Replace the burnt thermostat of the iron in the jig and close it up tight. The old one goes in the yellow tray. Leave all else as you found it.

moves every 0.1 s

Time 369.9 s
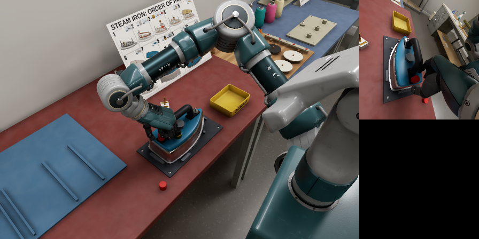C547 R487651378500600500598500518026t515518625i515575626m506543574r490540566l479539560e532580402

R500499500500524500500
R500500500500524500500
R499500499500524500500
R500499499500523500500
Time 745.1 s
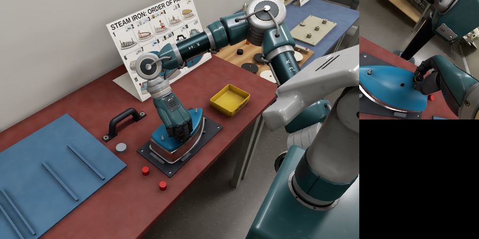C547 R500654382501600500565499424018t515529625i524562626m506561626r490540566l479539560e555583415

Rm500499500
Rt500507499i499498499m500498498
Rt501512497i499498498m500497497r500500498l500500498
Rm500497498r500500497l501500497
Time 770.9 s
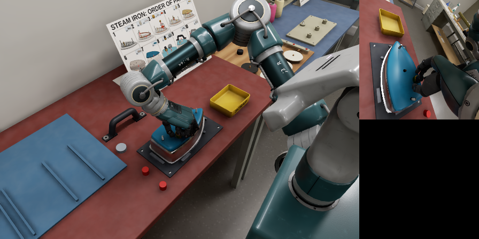C547 R500653382500600500600500507029t515525624i524569625m506568625r490541566l478539559e543579409

R500499498500518500500e504499501
R500500499500518500500
R500499499500518500500
R500499499500518500500
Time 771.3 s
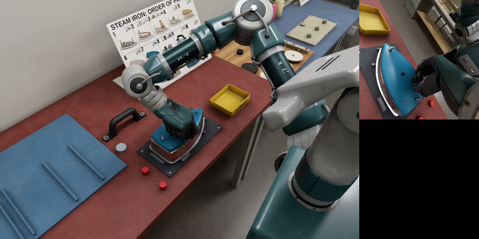C547 R500653382501600500598499479029t515525624i524569625m506568625r490541566l478539559e545579410

R500500499500518500500
R500500498500518500500
R500499498500519500500
R500499499500519500500
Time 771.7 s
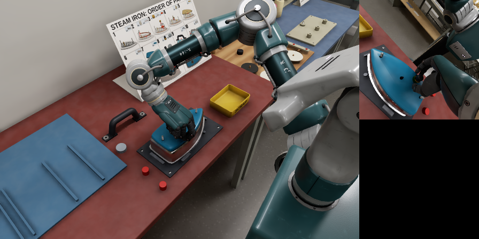C547 R500653382501600500588499453029t515525624i524569625m506568625r490541566l478539559e548580412

R501500499500518500500
R500500498500518500500
R500499498500518500500e513509509
R500499499500517501500
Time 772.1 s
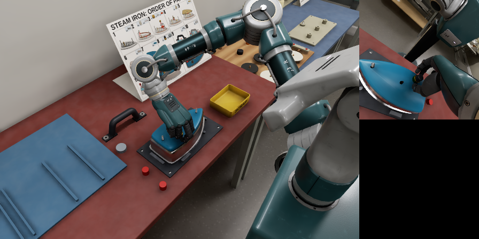C547 R500653382501600499572499431029t515525624i524569625m506568625r490541566l478539559e553582414

R501500499500511501500
hold
hold
hold
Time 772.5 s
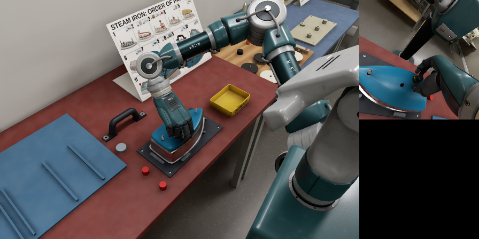C547 R500653382500600499565499424029t515525624i524569625m506568625r490541566l478539559e555583416

Rt500502500i500499500m500498500
Rt500505500i500496500m500496500
hold
Rt500504500i500496500m500496500
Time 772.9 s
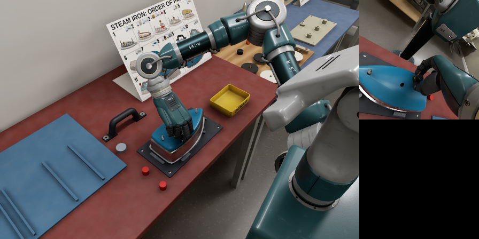C547 R500653382500600499565499424022t515528624i524565625m506565625r490541566l478539559e556583416

Rt500499500i500496500m500496500
Ri500496500m500496500
Ri500496500m500496500
Ri500496500m500501500
Ri500496500
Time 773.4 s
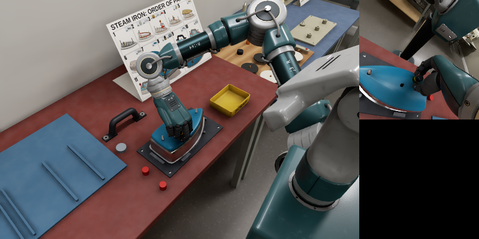C547 R500653382500600499565499424019t515527624i524561625m506561625r490541566l478539559e556583416

Rt500504500i500499500m500498500
Rt501508499i499498499m500495499r500500498l501500498
Rt500505499i499499499m500496499r500500497
R500500499500499500500t500505499i499498499r500500497l501500497
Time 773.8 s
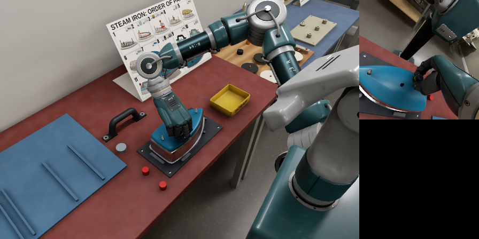C547 R500653382500600499565499424016t515529624i523561625m507561625r490541564l479539558e556583416

R500500499500492500500i500497499r500500497
R500499499500485500500t501507498i500496499m500496498r500500497l500500498
R500499498501482500500r500500497l500500498
R501500498501481500500t500506498r500500497l500501498
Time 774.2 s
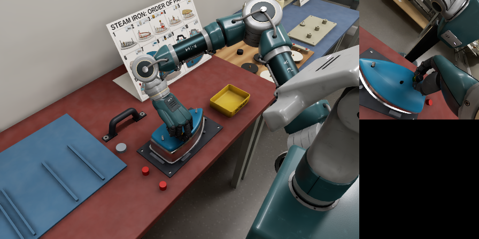C547 R500653382500600499578499437016t516530624i524560625m507561625r490540560l479539555e552583415

R501499499500481500500l500501498
R500499499500482500500
R500499499500482500500i499497499r500501498l500501498
R500499499501482500500
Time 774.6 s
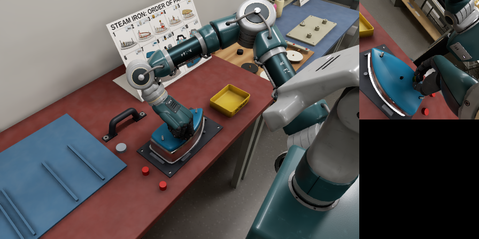C547 R500653382500600499592499461016t516529624i524560625m507561625r490541558l479540553e548583413

R500499499501481500500
R500499499500481500500r500501499l500501499
R500499499500482500500e493497495
R500499499500482500500r500501499
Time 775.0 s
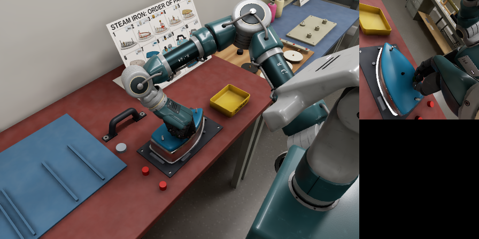C547 R500653382500600499599500488016t516530624i524560625m507561625r490542557l478541551e544582411

R500499499501482500500t499506499
R500500499501482500500
R500500499500482500500
R500499499500481500500
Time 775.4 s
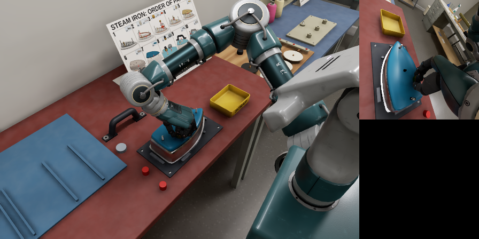C547 R500653382501600500599500516016t515530624i523560625m507561625r490542556l478542551e542582410

R500499499500481500500e497490494
R500499499501482500500e498484491
R500500499501482500500
R500500499500482500500
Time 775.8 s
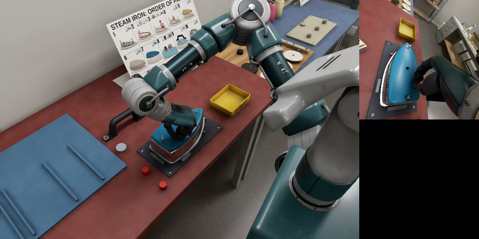C547 R500653382501600500591499542016t515530624i523560625m507561625r490542556l478542551e541578407

R500500499500482500500
R500499499500481500500e502497499
R500499499500481500500
R500499498501482500500e503491496
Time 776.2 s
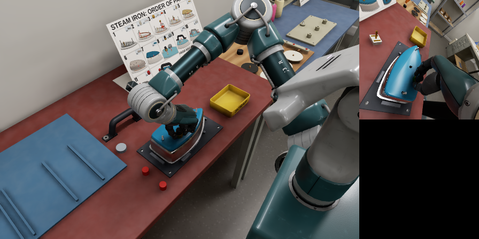C547 R500653382501600500575500566016t515529624i523560625m507561625r490542556l478542551e542577407

R500499499501482500500e504486493
R500500499500482500500
R500500499500482500500
R500499499500482500500e508497502
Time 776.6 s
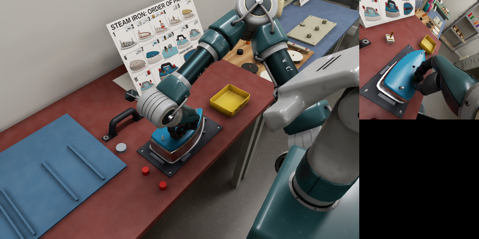C547 R500653382501600500554499584016t515529624i523560625m507561625r490542556l478542551e544573406

R500499499500481500500
R500499499500483500500t500507498i500498499m499496499
R500499499500490500500
hold
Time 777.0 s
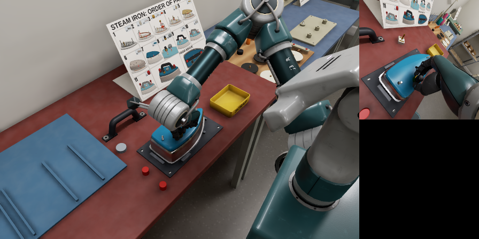C547 R500653382501600500534500594016t515529624i524560625m506560625r490542556l478542551e547573407

hold
R501500498501500501500t500505499i500499500m500497499
Rt500502500m500499500
R500499499500500500500t500499500i500501500m500501500
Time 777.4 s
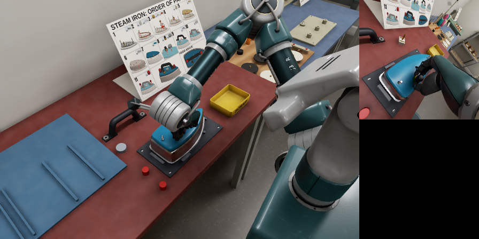C547 R500653382500600501533499594016t515529624i524560625m506561625r490542556l478542551e547573407

Rt500499500i500501500m500501500
Rt500498500i500502500m500502500
Rt500498500i500503500m500503500
Rt500496500i500506500m500506500r500499501l500499501
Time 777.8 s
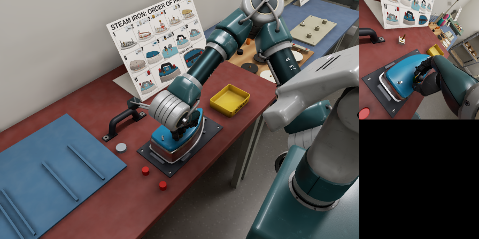C547 R500653382500600501533499594022t515526624i524563625m506564625r490542556l478542551e547573407

Rt500497500m500506500r500497503
Rt500499500i500504500r500499506l501498505
Rr500499505l501499504
Rl501498504
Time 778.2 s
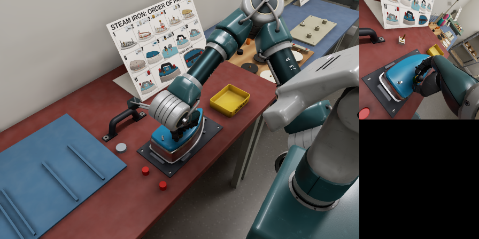C547 R500653382500600501533499594029t515524624i524568625m506569625r490540562l479540555e547573407

Rr500500502l500499503
R500500498500501500500r500500502
R500500498500507500500r500500502l500500502
R501499499500515500500r500500502
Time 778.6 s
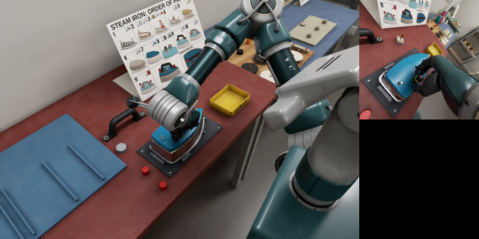C547 R500653382500600500540500591029t515524624i524568625m506569625r490540564l479538558e547573407

R501500499500518500500r500500502
R500500498500518500500l500501501
R500500498500518500500e493499496
R501499499500519500500
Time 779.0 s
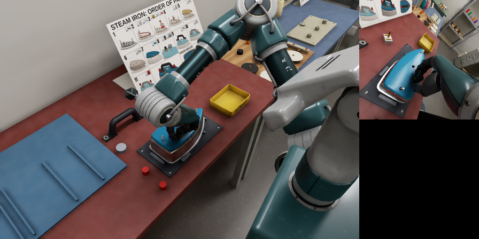C547 R500653382500600500564500577029t515524624i524568625m506569625r490540566l479539560e544573405

R501499499500519500500
R501500499500518500500
R500500498500518500500
R500500498500518500500
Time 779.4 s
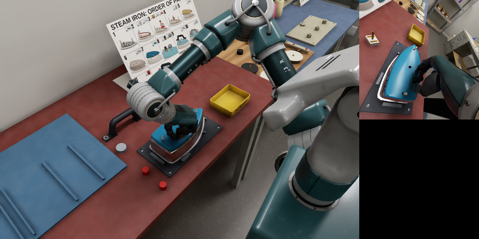C547 R500653382500600500583500556029t515524624i524568625m506569625r490540566l479539560e542574405

R500500499500518500500
R501500499500518500500
R501500499500518500500
R500499499500518500500e500500500
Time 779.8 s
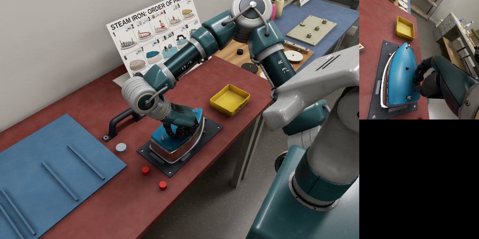C547 R500653382500600500595500531029t515524624i524568625m506569625r490540566l479539560e542575406

R500499498500519500500
R500499498500519500500
R500500499500518500500
R500500499500518500500
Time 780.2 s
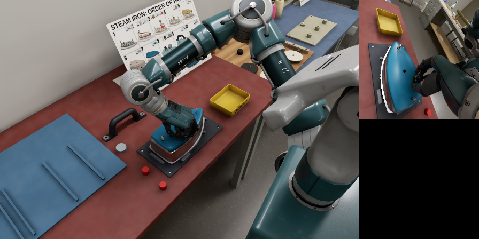C547 R500653382500600500600500504029t515524624i524568625m506569625r490540566l479539560e542575406

R501500498500518500500
R501500498500518500500
R500499498500518500500
R500499499500518500500
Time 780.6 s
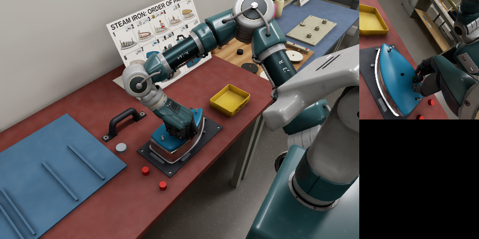C547 R500653382501600500597500476029t515524624i524568625m506569625r490540566l479539560e544577408

R500499499500518500500e507500503
R500500498500518500500
R500499498500518500500e509506508
R500499499500518500500e512512512
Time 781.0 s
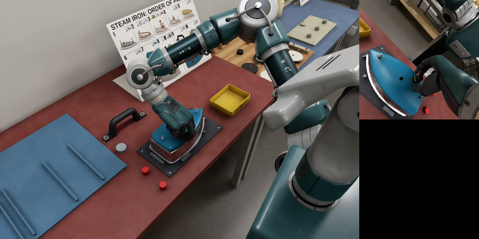C547 R500653382501600500587499451029t515524624i524568625m506569625r490540566l479539560e548577410

R500500499500519501500
R501500499500519500500e513511510
R501499498500518500500e513513511
R500500498500517500500
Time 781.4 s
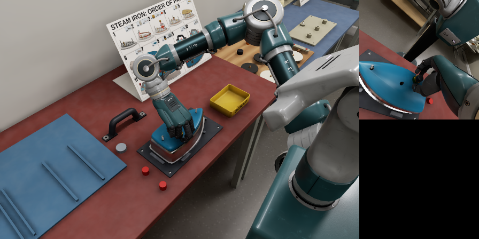C547 R500653382501600500570499429029t515524624i524568625m506569625r490540566l479539560e553582415

R500500499500510500500
R500500499500503500500
hold
hold
Rt500503500i500498500m501497500
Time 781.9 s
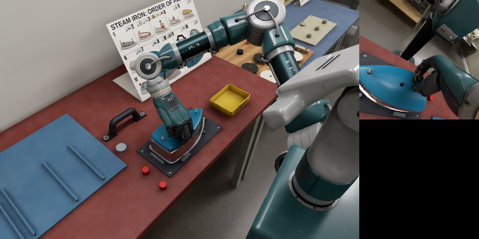C547 R500653382501600499566499425029t515525624i524568625m506569625r490540566l479539560e555583416

Rt500506500i500496500m501495500
Rm500495500
Rt500505500i500496500m500494500
Rt500499500i500496501m500494500
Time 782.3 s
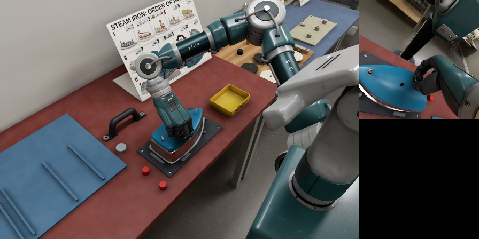C547 R500653382501600500566499425019t515529625i524563625m506562626r490540566l479539560e555583416

Rt500499500i500496501m500494500
Ri500495500m500499500
Ri500493499
Rt500505499i499497499m500497499
Rt501509498i499496499m500494498r500500499l500500499
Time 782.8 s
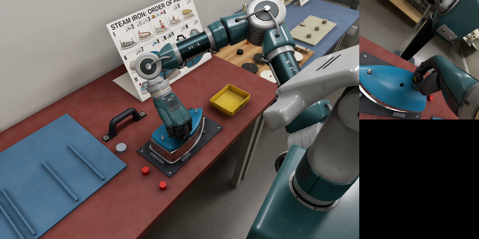C547 R500653382501600499566499425017t515528625i524560626m507560626r490540566l479539560e555583416

Rt501513497i498494498m499492497r500500497l500500497
Rt501509498i499495498m499494498l501500497
R500499499500499500500i499494498r500500497
R500499499500493500500t501509498r500500497l501501498
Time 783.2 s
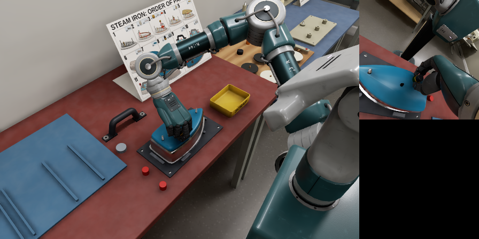C547 R500653382501600499567499426015t514529625i524560626m506559626r490540562l479539556e555583416

R500500499501485500500m500494497r500500497l500500498
R500500499501482500500t501511497i499493498r500500497l500500498
R500499499500482500500t501512497m500493497r500500497l500500498
R500499500500482500500i498492497l500501498
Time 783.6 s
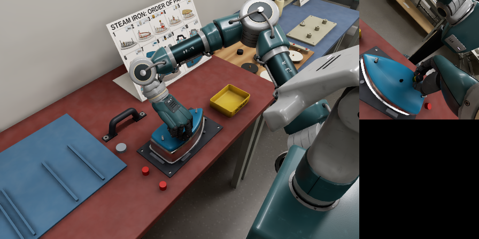C547 R500653382501600500584499446015t515530625i525560626m506559626r491540559l479540553e550583414

R500500500500481500500r500501498l500501498
R500500500500481500500l500501498
R500499500501481500500
R500499500501481501500r499501499l500501499
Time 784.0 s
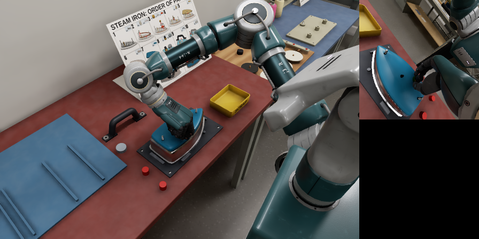C547 R500653382501600500596499472015t515530625i524560626m506559626r491541557l479541551e546583412

R500499500500482501500
R500499500500482500500e494496495
R500499499501481500500r500502499
R500499499501481500500
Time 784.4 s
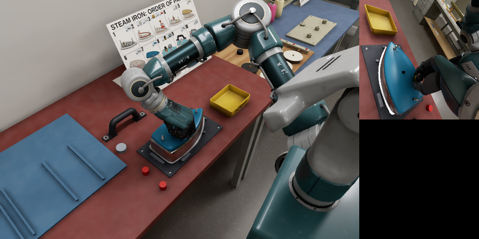C547 R500653382500600500600500500015t514530625i524560626m506559626r490542556l478542551e544582411

R500499499500482500500
R500499499500482500500
R500500500501481500500
R500500500501481500500
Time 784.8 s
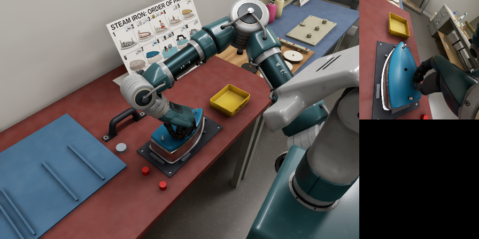C547 R500653382500600500596500527015t514530625i524560626m506559626r490543556l478542551e542582410

R500499499500482500500e499490494
R500499499500482500500e500484491
R500499499501481501500
R500499499501481501500
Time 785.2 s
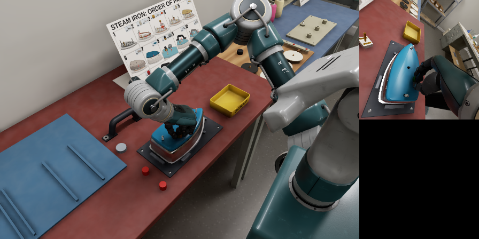C547 R500653382500600500585500553015t514530625i524560626m506559626r490543556l478542551e542577407

R500499499500482500500
R500499499500482500500
R500499499500482500500e503497500
R500499499500482500500
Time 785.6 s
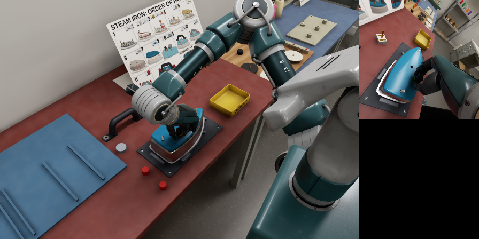C547 R500653382500600500568500574015t515529625i524560626m506558626r490543556l478542551e543577408

R499500499500481500500
R500500499500481500500
R500499499501482500500
R500500499501482500500
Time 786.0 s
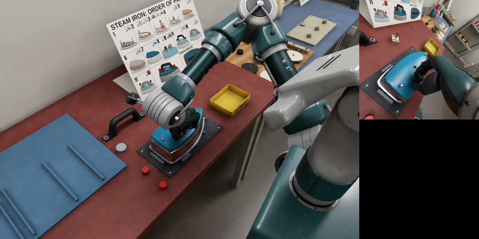C547 R500653382500600500544499590015t514529625i524559625m506558626r490543556l478542551e545576408

R500500498500483500500
R500500498500489500500
hold
hold
R500500499t501509498i499495499m500496498
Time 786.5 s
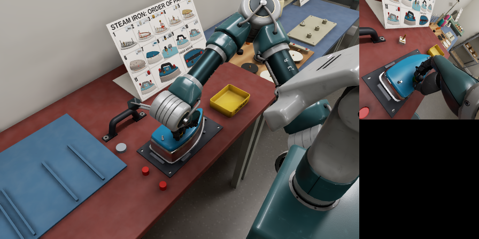C547 R500653382500600500532500595015t514529625i524559625m506558626r490543556l478542551e547576409

Rt500503499i500498499m500498499
Rt500499500i500501500m500501500
Rt500499500i500501500m500501500
Rt500499500i500502500m500502500
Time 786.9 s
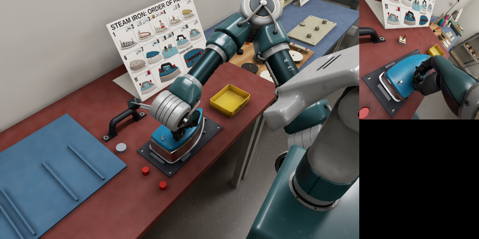C547 R500653382500600500532500595018t514527625i524561626m506560626r490543556l478542551e547577409

Rt500498500i500503500m500502500
Rt501495500i500506500m500507500r500499501l500499501
Rt501495500i500507500m500509500r500500503
Rt501498500m500506500r500499504l500498505
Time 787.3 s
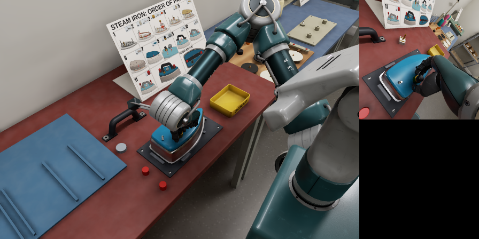C547 R500653382500600500532500595030t515523625i524568626m506568626r490543558l478541552e547577409

Rt500501500r500497504l500499504
Rr500498505
Rr500500504l501499503
R500499498500501500500r500501503
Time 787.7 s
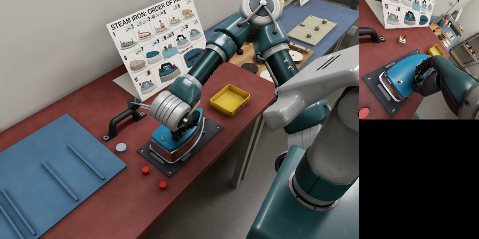C547 R500653382500600500532500595030t515524625i524569626m506569626r490541564l479539557e547577409

R500499498500508500500r500500502l501499503e498498497
R500500499500515500500r500500502
R500500498500518500500r500499501
R501500498500519500500
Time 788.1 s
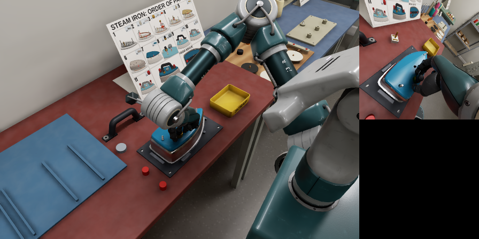C547 R500653382500600500552500585030t515524625i524569626m506569626r490540566l479539559e545576408

R501499499500519500500
R500499499500518500500
R500500499500518500500
R501500499500518500500e496500499
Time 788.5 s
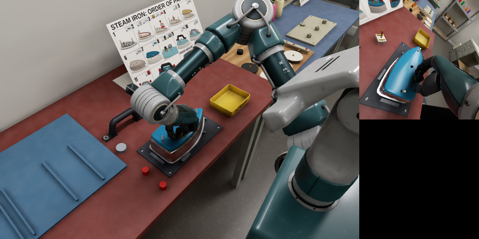C547 R500653382500600500574500567030t515524625i524569626m506569626r490540566l479539559e543577408

R501499499500518500500
R500499498500519500500
R500500498500519500500
R500499499500518500500
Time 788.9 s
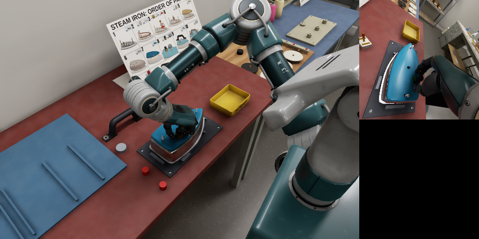C547 R500653382500600500590500544030t515524625i524569626m506569626r490540566l479539559e542577407

R501499499500518500500
R501500499500518500500
R500500498500519500500
R500500498500519500500e502500500
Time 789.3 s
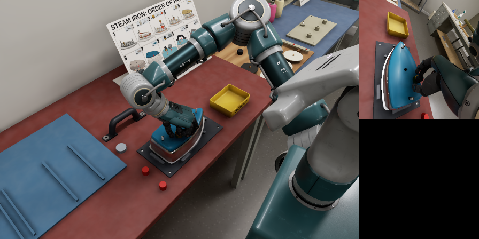C547 R500653382500600500598500517030t515524625i524569626m506569626r490540566l479539559e542579408

R500499498500518500500
R500499498500518500500
R501500499500518500500
R501500499500518500500
